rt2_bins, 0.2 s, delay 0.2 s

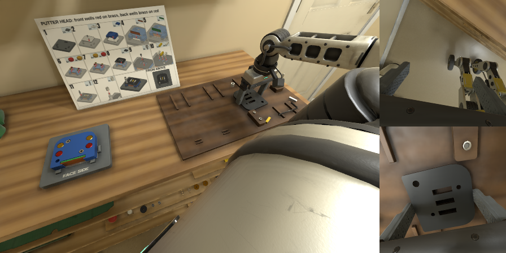R 276 -553 29, 7 -2 -100, 27 96 -1, 99. L 310 342 224, 0 0 -100, -7 -100 0, 110. Base. Head -44 51. Camera 95 -53 430, 46 -43 -78, -69 -72 0

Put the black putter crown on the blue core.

0 128 128 128 128 128 128 47 128 128 128 128 128 128 0 128 128 128 128 128
